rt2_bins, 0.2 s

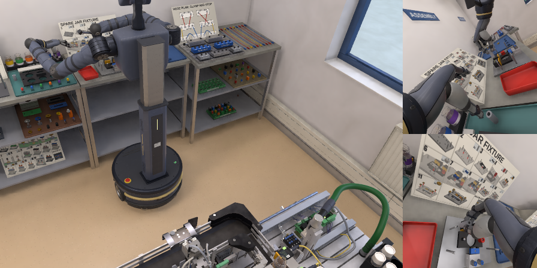R 527 110 145, 0 0 -100, 93 -36 0, 7, tips 15 35 124, 23 57 125, 6 57 126, -10 43 56, -22 42 51. L 581 329 143, 15 -48 -86, -25 83 -50, 96, tips 15 12 123, 21 -106 124, 4 -106 125, -13 -107 122, -28 -104 102. Base. Camera -1597 701 1247, 61 -45 -65, -53 -84 8

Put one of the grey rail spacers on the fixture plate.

0 128 132 122 129 128 140 255 128 128 128 128 128 128 128 128 128 128 128 128 128 128 128 128 128 128 128 128 128 0 128 128 128 128 128 128 128 128 128 128 128 128 128 128 128 128 128 128
